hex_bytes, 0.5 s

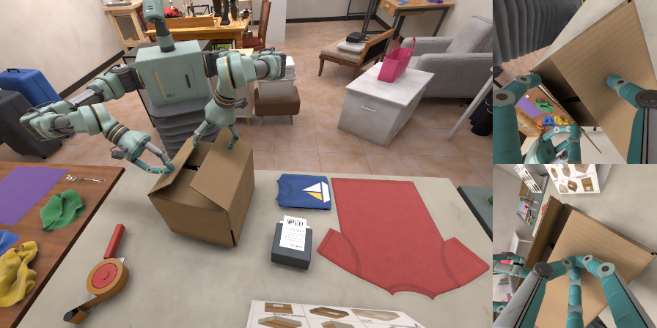R -269 463 462, 75 61 -25, -58 79 19, 0, tips 0 -5 147, 5 4 148, -7 4 146. L -138 440 564, -38 92 12, 87 39 -28, 109, tips 0 61 147, 55 -32 146, -55 -32 147. Base. Camera 1561, -5 71 70, 100 7 0

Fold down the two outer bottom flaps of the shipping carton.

80981F89777D805814FFF8008008008008008008008008007F87E88967DE7FB7FE3C58008127FC800800800800800800800800800
